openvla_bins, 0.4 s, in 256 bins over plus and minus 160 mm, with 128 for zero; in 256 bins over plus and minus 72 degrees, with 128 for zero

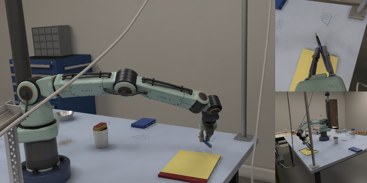R 236 163 1109, 5 61 79, 100 -6 -2, 9. Camera 1211, -6 -98 -20

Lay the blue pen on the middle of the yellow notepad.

95 164 85 131 104 125 1
